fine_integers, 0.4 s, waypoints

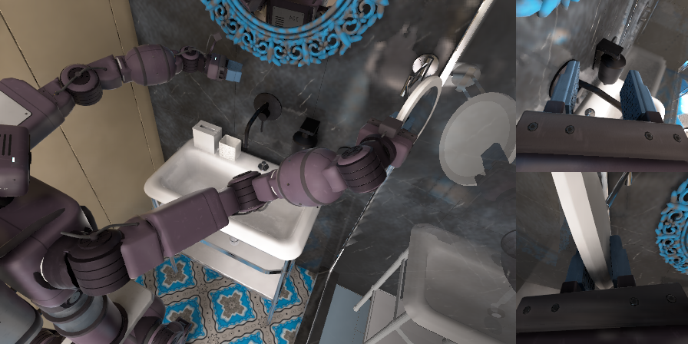R 543 -686 1513, 96 -27 6, 27 96 -9, 21. L 822 -148 1351, 43 -88 -20, -90 -44 0, 50. Camera -47 -605 1866, 64 25 -72, 43 -90 7
54331,-68577,151294,1371,15086,-2880,2080,82242,-14765,135056,17205,-10713,13982,5000

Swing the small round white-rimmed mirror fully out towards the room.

54487,-68614,151288,1553,15072,-2868,5982,82334,-14794,134958,17201,-10742,13994,5000
